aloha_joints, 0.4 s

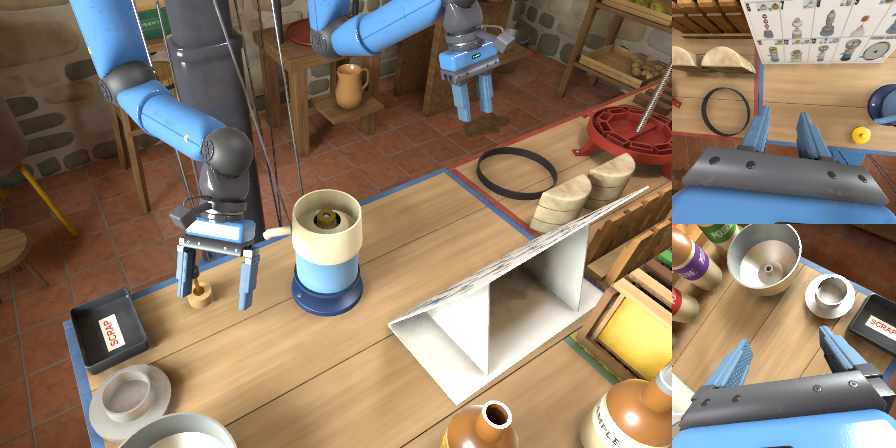R joints -12 -4 102 -30 -78 -119, 495 -234 179, 42 -40 -81, -73 -69 -4, 94. L joints 20 -3 129 0 -106 151, 433 344 302, 32 12 -94, -13 -98 -17, 39. Torso joints 815. Base. Camera 987 -316 776, -61 38 -69, 52 85 1
[0.347, -0.046, 2.244, -0.004, -1.845, 2.636, 0.41, -0.218, -0.077, 1.783, -0.518, -1.357, -2.077, 1.00, 0.815, 0.000, 0.000, 0.000]

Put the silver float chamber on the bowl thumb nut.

[0.346, -0.046, 2.243, -0.005, -1.845, 2.637, 0.41, 0.047, -0.094, 1.648, -0.486, -1.081, -2.252, 1.00, 0.815, 0.000, 0.000, 0.000]
